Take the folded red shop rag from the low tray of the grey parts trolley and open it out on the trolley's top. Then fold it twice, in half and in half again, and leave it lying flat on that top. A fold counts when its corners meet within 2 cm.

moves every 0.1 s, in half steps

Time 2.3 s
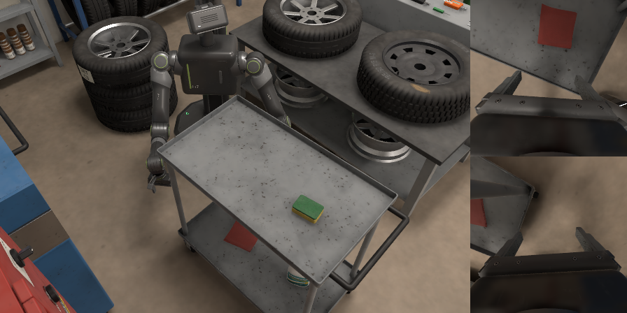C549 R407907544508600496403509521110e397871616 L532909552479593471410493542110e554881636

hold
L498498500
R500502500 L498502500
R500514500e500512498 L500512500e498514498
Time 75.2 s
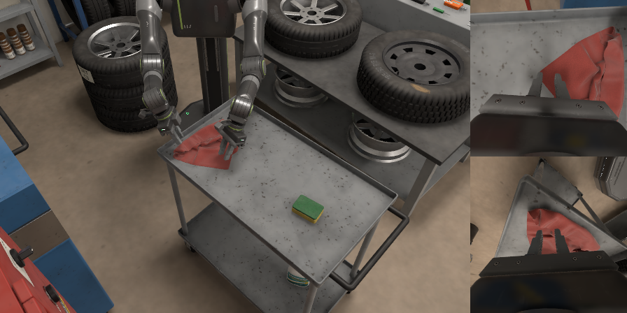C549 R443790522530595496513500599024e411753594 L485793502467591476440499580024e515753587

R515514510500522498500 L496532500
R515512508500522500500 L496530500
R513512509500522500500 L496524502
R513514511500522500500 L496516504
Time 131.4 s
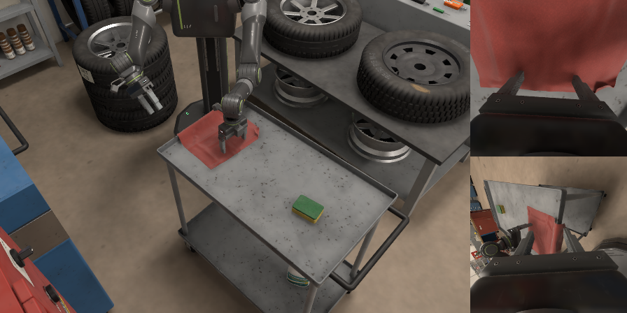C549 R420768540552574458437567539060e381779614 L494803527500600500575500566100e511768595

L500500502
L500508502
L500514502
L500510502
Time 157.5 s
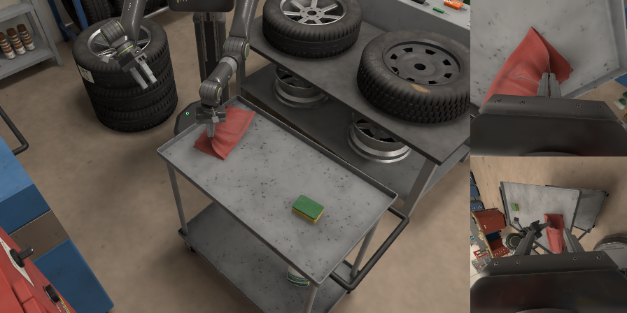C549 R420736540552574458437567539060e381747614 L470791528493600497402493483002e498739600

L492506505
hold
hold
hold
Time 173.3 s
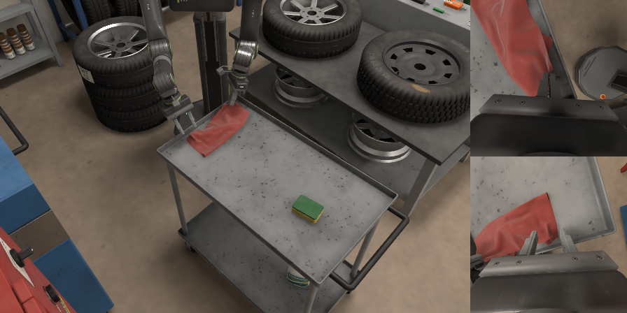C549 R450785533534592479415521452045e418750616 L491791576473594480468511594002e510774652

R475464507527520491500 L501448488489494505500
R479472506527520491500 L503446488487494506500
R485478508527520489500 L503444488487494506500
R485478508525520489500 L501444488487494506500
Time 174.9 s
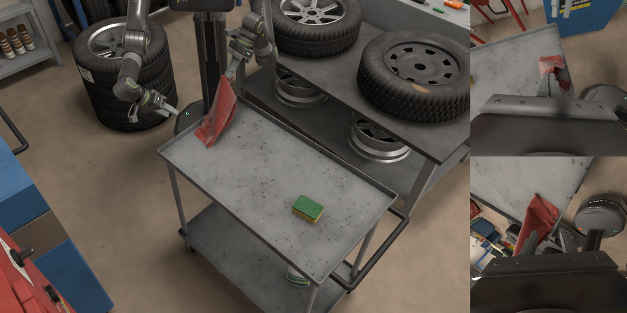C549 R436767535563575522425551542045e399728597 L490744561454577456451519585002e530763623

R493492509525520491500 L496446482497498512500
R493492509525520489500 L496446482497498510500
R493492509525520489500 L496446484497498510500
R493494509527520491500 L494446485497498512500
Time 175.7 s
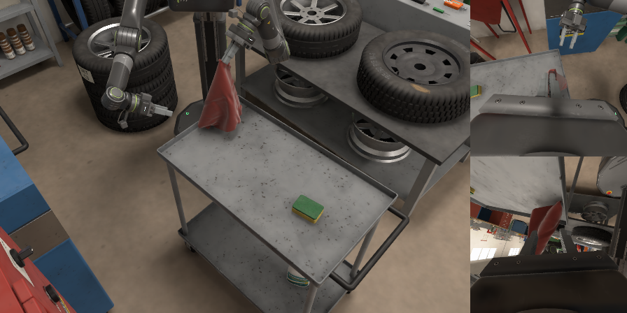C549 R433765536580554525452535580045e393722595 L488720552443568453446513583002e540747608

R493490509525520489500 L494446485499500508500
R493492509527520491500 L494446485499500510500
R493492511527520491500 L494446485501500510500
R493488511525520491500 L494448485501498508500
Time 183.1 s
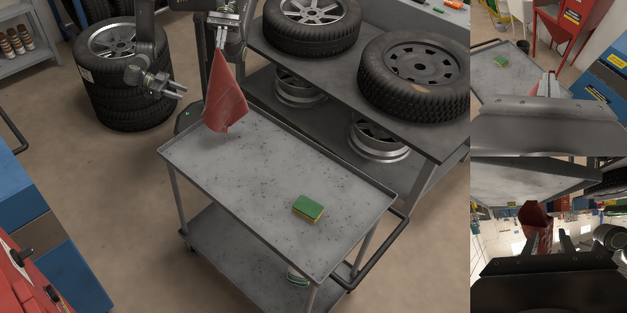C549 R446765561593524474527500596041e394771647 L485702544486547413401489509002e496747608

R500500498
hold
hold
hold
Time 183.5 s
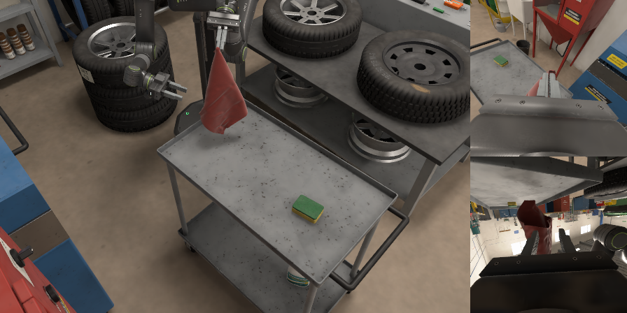C549 R446765561593524474527500596041e394771646 L485703544486547413401489509002e496747608

hold
hold
hold
hold
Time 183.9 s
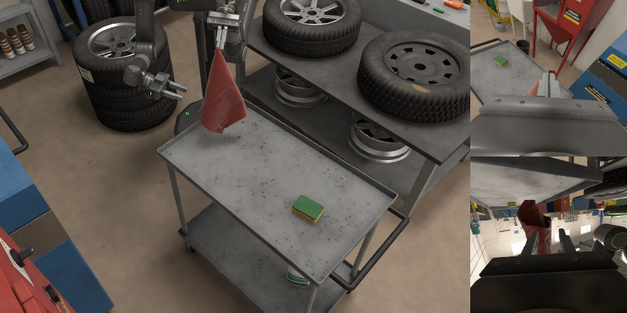C549 R446765561593524474527500596041e394771646 L485702544486547413401489509002e496747608

hold
hold
hold
R502498502
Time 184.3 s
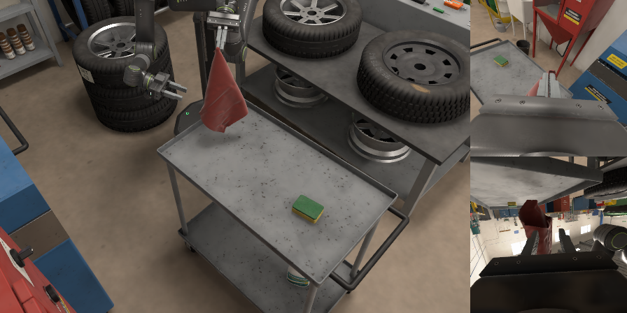C549 R446765561593524474527500596041e394771646 L485702544486547413401489509002e496747608

hold
hold
hold
hold
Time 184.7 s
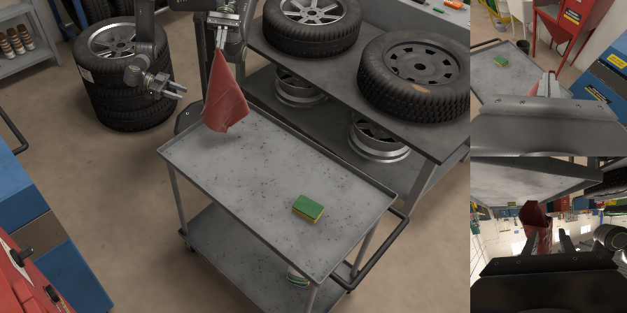C549 R446765561593524474527500596041e394771646 L485702544486547413401489509002e496747608

hold
hold
hold
hold
hold
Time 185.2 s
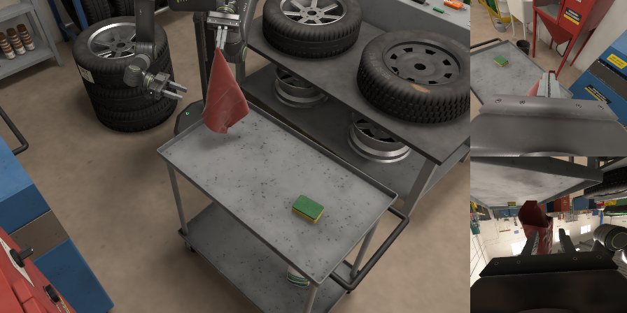C549 R446765561593524474527500596041e394771646 L485702544486547413401489509002e496747608

hold
hold
hold
hold
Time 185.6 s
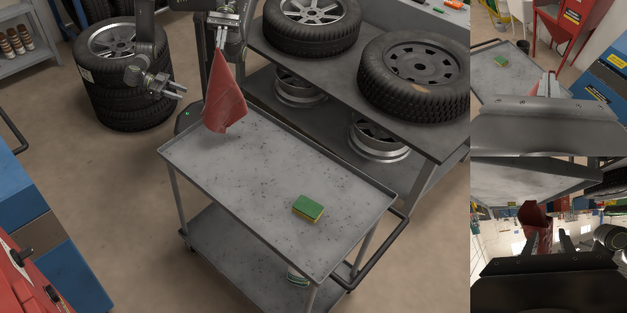C549 R446765561593524474527500596041e394771646 L485702544486547413401489509002e496747608

hold
hold
hold
hold
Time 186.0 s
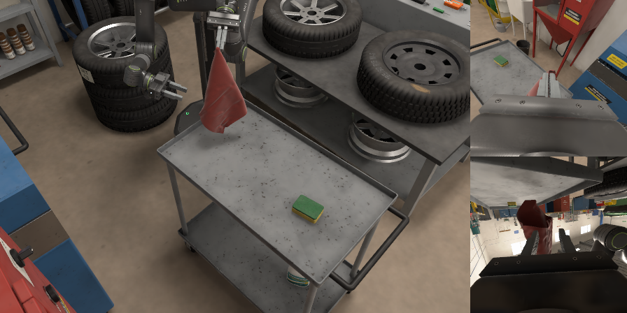C549 R446765561593524474527500596041e394771646 L485702544486547413401489509002e496747608

hold
hold
hold
hold
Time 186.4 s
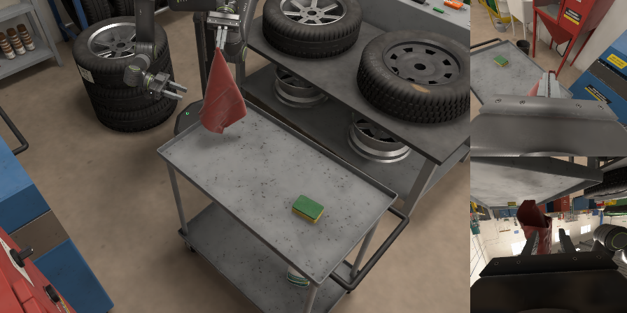C549 R446765561593524474527500596041e394771646 L485702544486547413401489509002e496747608

hold
hold
R518496496500496498497
R537494488500494496500
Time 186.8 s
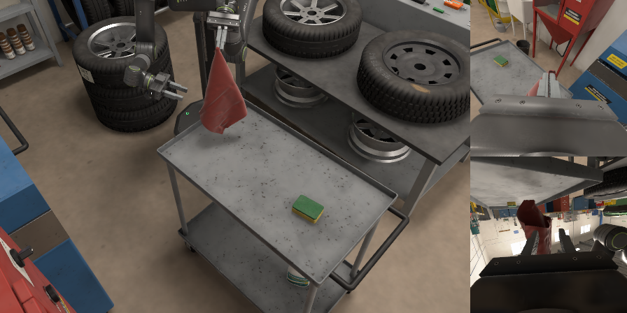C549 R448764560594523475526499597041e395770645 L485702544486547413401489509002e496747608

R550494482500494496500
R556494482498492496500
R558492479498492496500
R556492480498492496496
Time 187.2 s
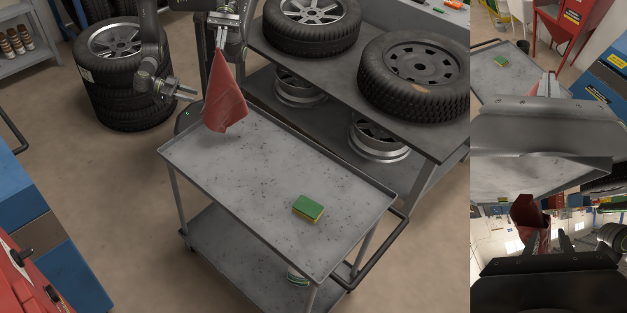C549 R460763555596520480520500598038e404768638 L485703544486547413401489509002e496747608

R548494483498492496500
R539494488500494496500
R521496494
hold
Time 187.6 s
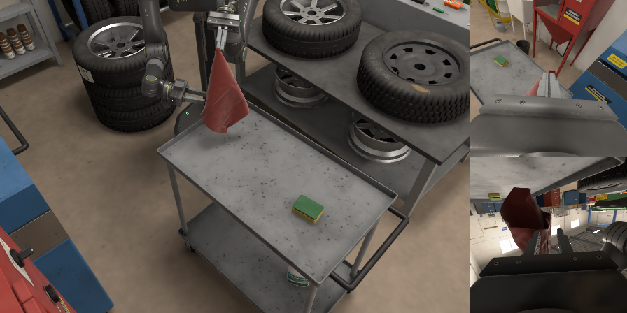C549 R468763552597517484516500599034e409765633 L485703544486547413401489509002e496747608

hold
hold
hold
hold
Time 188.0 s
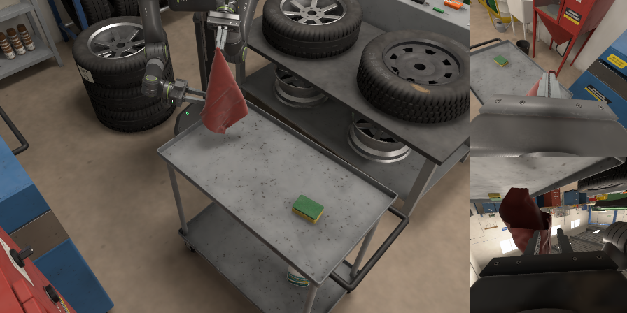C549 R468763552597517484516500599034e409765633 L485702544486547413401489510002e496747608

hold
hold
hold
hold
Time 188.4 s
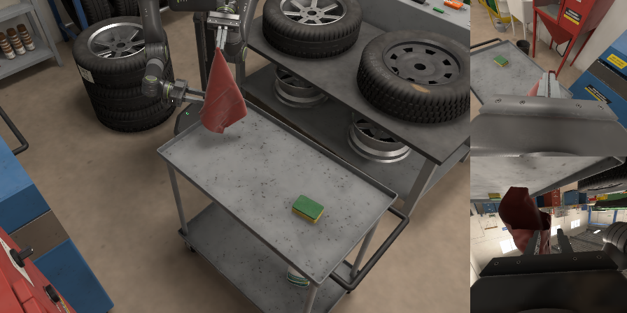C549 R468763552597517484516500599034e409765633 L485702544486547413401489509002e496747608

hold
hold
R502508504497504492500
R507516505496508486500
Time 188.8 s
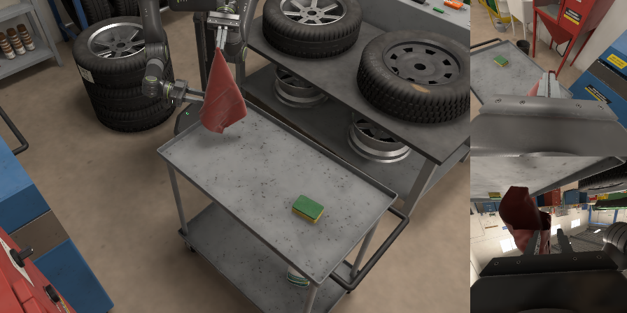C549 R468764552597515483517500598034e409765634 L485703544486547413401489509002e496747608

R511520507496508482500
R517518506494510481500
R528512501496508484500
R542502493499504492500
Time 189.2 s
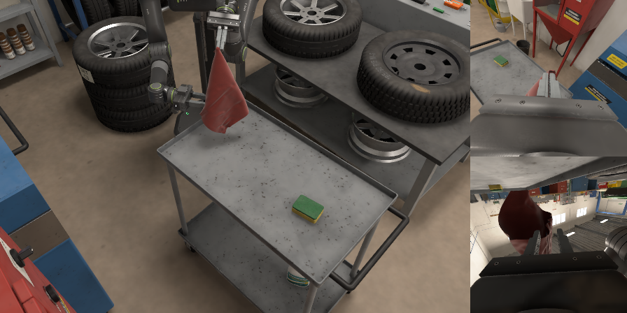C549 R472768552597501476524501597034e413767639 L485702544486547413401489509002e496747608

R545496491500502496500
R545496491498502496500
R539494492
R532490494
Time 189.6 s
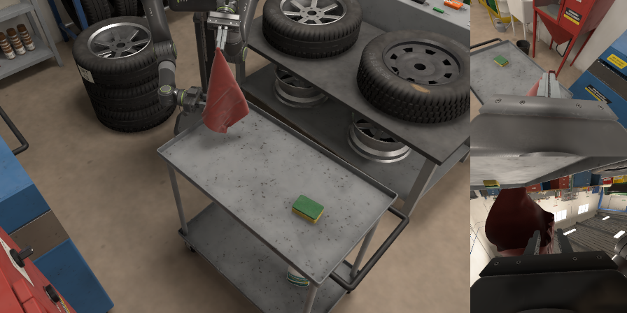C549 R482767550597499475525501597034e419765636 L485703544486547413401489509002e496747608

R526488497
R518492498
R508496501
hold
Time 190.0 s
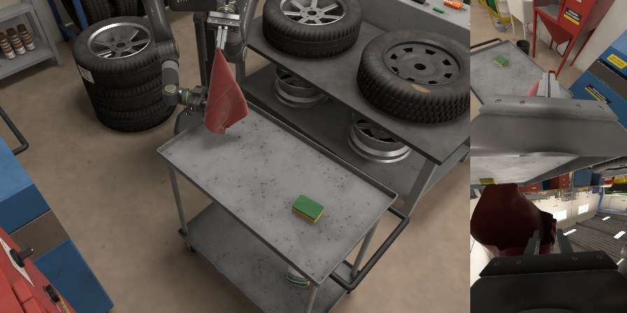C549 R486766549597499475525501597034e422764635 L485703544486547413401489509002e496747608

L498498502
hold
hold
R500498502
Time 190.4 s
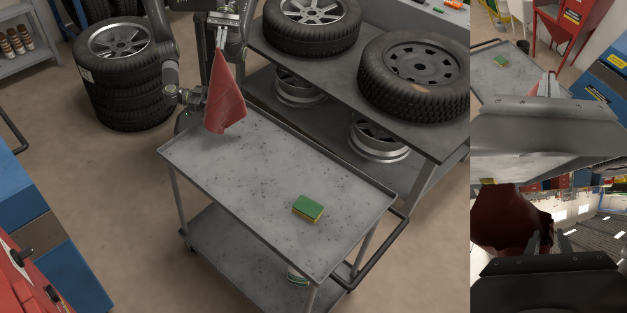C549 R486766549597499475525501597034e422764635 L485702544486547413401489509002e496747608

hold
hold
hold
hold
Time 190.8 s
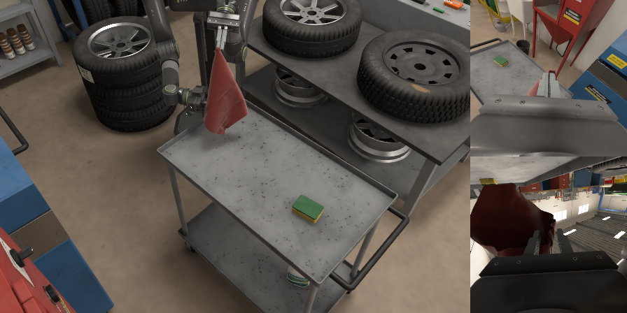C549 R486766549597499475525501597034e422764635 L485702544486547413401489509002e496747608

hold
hold
hold
hold
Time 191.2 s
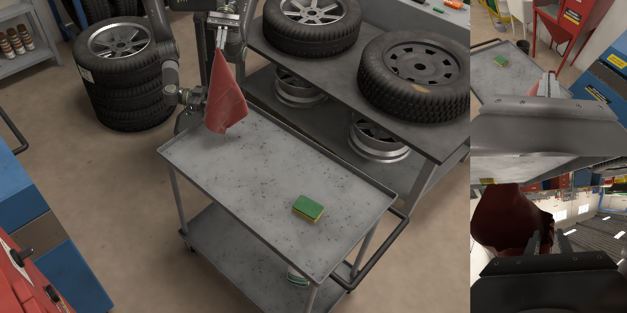C549 R486766549597499475525501597034e422764635 L485702544486547413401489509002e496747608

hold
hold
hold
R498498502500500498488
R498498504
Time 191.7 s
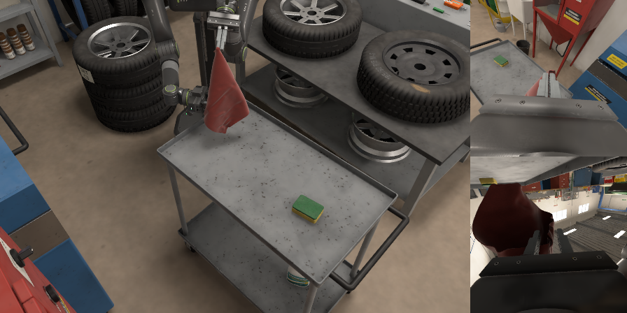C549 R486766549597498475525501597034e422764635 L485702544486547413401489509002e496747608

R500498504500500500477
R501498506
hold
R500498504
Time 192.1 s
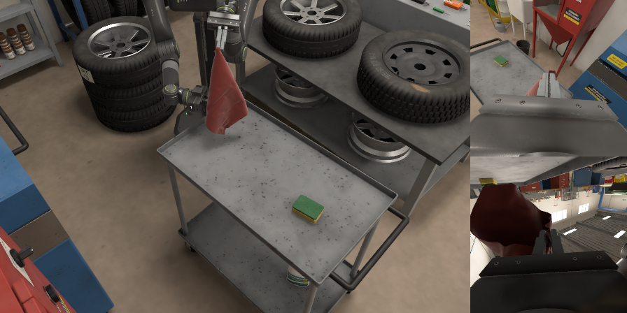C549 R486766549597498475525500597011e422764636 L485702544486547413401489509002e496747608

R500498504500500500495
R500498504500500500495
R500498504500500500495
hold
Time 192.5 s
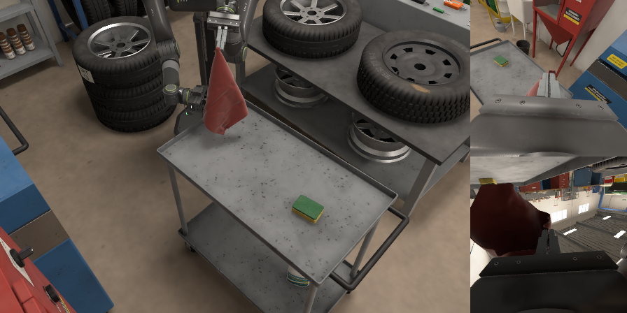C549 R487766549597498475525500597002e422764636 L485702544486547413401489509002e496747608

hold
hold
hold
hold
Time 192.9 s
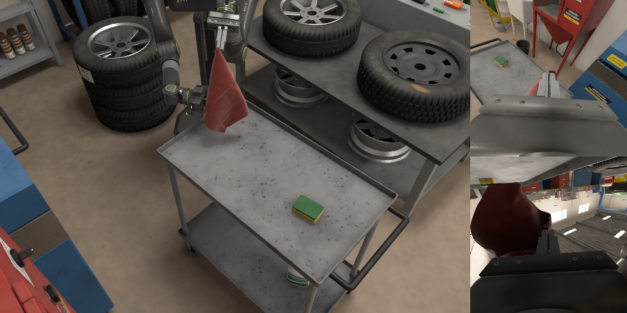C549 R487766549597498475525500597002e422764636 L485702544486547413401489509002e496747608

hold
hold
hold
hold
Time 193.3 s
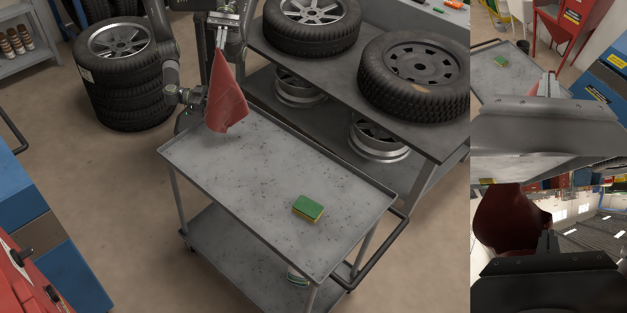C549 R487766549597498475525500597002e422764636 L485702544486547413401489509002e496747608

hold
hold
hold
hold
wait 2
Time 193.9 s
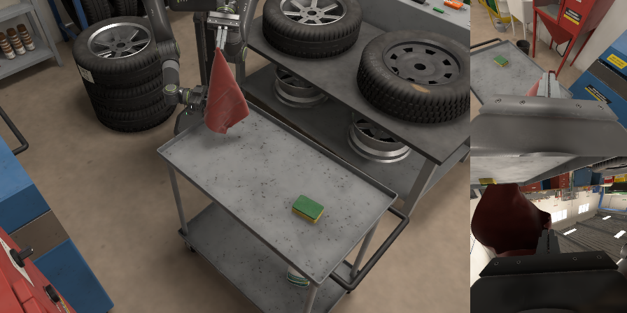C549 R487766549597498475525500597002e422764636 L485702544486547413401489509002e496747608

hold
hold
hold
hold
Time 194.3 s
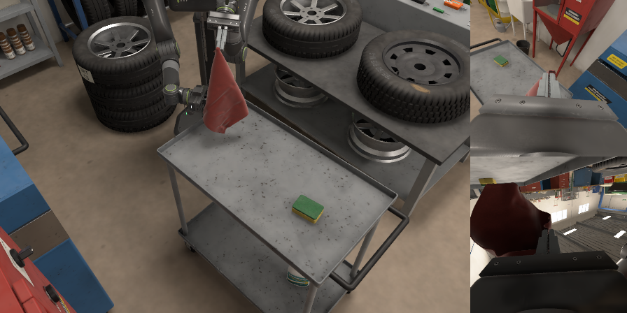C549 R487766549597498475525500597002e422764636 L485702544486547413401489509002e496747608

hold
hold
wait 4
R488494499496498504500 L501498506501500508500
R477488496495498509500 L503500508504500518500
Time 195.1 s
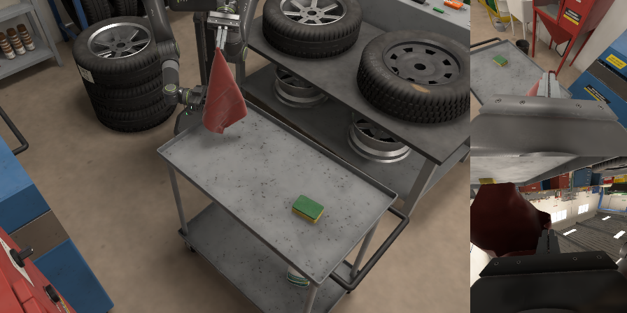C549 R485765549597499475525502597002e421764636 L485702544485547413401486509002e497747607

R471484493493498511500 L505500511507500525500
R465482492489496513500 L508500513508500531500
R461480490490496515500 L509500513508502533500
R461480490490496515500 L507500511508502533500
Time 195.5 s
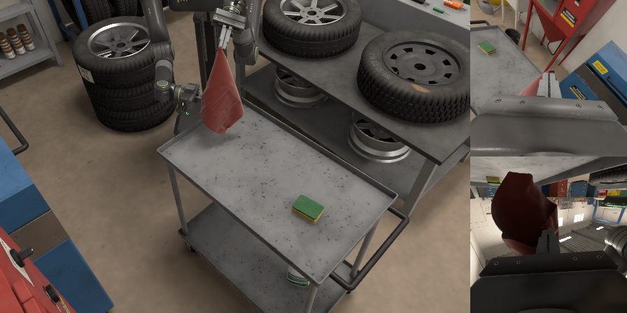C549 R478762547597508477522510597002e416763632 L487703546474547416407464508002e510747605

R461480490488496515500 L508500513508502533500
R461480490488496515500 L508500513508502533500
R461480490490496515500 L508500513508502533500
R461480490490496515500 L508500513508502533500
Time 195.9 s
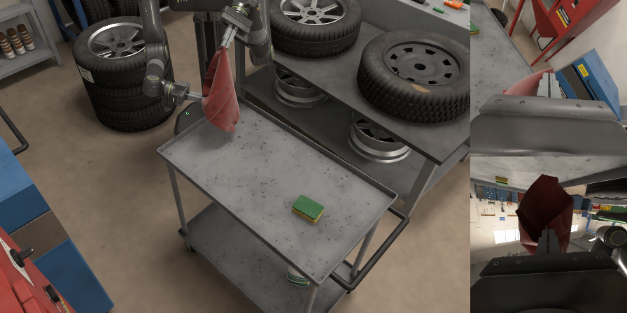C549 R469758544596518479517521596002e409761628 L489703548462544419419441506002e527748605

R461478490490496515500 L506500515510502533500
R463478490490498515500 L504502516510502533500
R467478490488498517500 L504502516512502533500
R469476491488496517500 L502504516515500530500
